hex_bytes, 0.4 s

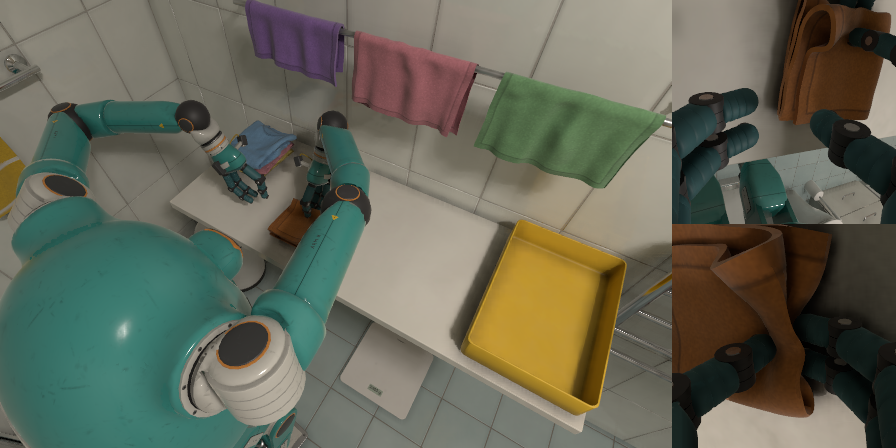R -86 785 646, -27 87 -40, 44 49 76, 9, tips 0 -13 144, 12 13 146, -12 13 145. L -217 715 648, 46 87 -19, 80 -49 -35, 30, tips 0 24 146, 12 -23 147, -12 -23 147. Base. Camera 1667, -2 79 61, 100 2 0

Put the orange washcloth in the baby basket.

8027E1818800800800F1A8008088048007F18018007EE802800800800800800800C3A800800800800800800800800800800800800
